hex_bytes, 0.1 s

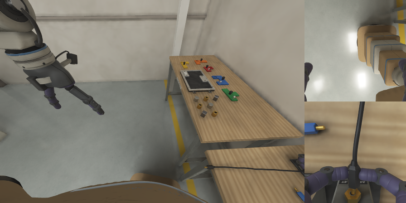R 690 554 84, -2 100 0, -2 0 100, 10, tips 0 -15 130, 0 11 129. L -233 246 202, 0 100 0, 99 0 -15, 126, tips 0 75 146, 0 -74 147. Base. Camera 1453, 0 73 68, 100 0 0

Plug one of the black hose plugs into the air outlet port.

82D801808800800800FED8008008008008008007FF8057FF800800800000800800800800800800800800800
